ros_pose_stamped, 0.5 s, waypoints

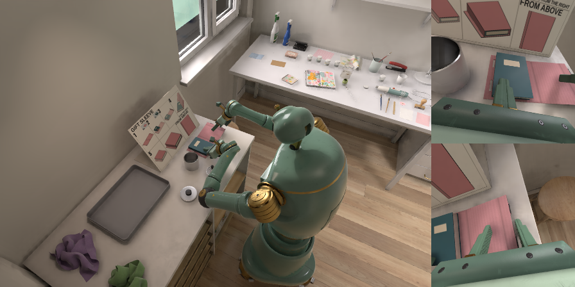R 656 -201 24, 48 21 -85, 14 -98 -17, 50. L 587 -11 35, 82 3 -58, 4 -100 1, 0. Base. Camera -31 720 1187, 39 -53 -76, -80 -59 0
right_pose: {position: {x: 0.6557, y: -0.2008, z: 0.0241}, orientation: {x: -0.961, y: -0.047, z: -0.255, w: 0.098}}
right_gripper: {position: 0.0501}
left_pose: {position: {x: 0.5874, y: -0.0114, z: 0.0351}, orientation: {x: -0.887, y: -0.017, z: -0.461, w: 0.006}}
left_gripper: {position: 0.0000}
base: {forward: 0.0000, left: 0.0000, turn_left: 0.000}

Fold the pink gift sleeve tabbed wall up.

right_pose: {position: {x: 0.6551, y: -0.1929, z: 0.0200}, orientation: {x: -0.962, y: -0.049, z: -0.253, w: 0.090}}
left_pose: {position: {x: 0.5880, y: -0.0116, z: 0.0209}, orientation: {x: -0.895, y: -0.016, z: -0.446, w: 0.007}}
base: {forward: 0.0000, left: -0.0001, turn_left: 0.000}
